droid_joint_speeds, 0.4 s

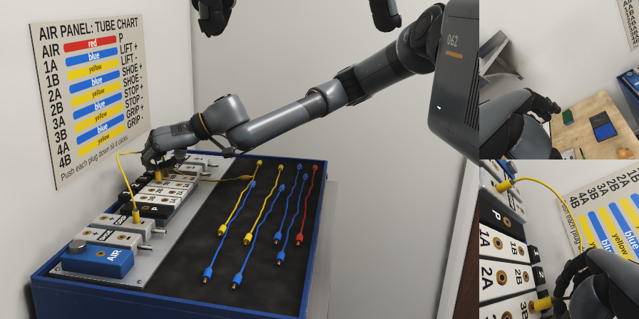R joints 22 60 -42 99 1 -35 38, 670 -306 73, 48 -31 -82, 84 45 32, 0, tips 17 36 108, 25 54 109, 6 44 75, -13 40 67. L joints 71 128 -44 114 -63 73 -164, 421 332 441, 0 0 -100, -100 0 0, 96, tips 17 13 122, 29 -106 123, 6 -107 125, -18 -107 121. Torso joints 796. Base. Camera 460 652 453, 1 -94 -35, -100 -1 0

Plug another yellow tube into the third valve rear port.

[-0.01, -0.01, 0.00, -0.01, -0.02, 0.01, 0.01, 1.00, 0.003, 0.028, -0.014, -0.003, -0.024, -0.017, 0.000, 0.000, -0.012, 0.000, 0.000, -0.010, 0.00, 0.00, 0.00, 0.00, 0.00, 0.00, 0.00, 0.00, 0.000, 0.000, 0.000, 0.000, 0.000, 0.000, 0.000, 0.000, 0.000, 0.000, 0.000, 0.000, 0.000, 0.000, 0.000, 0.000]
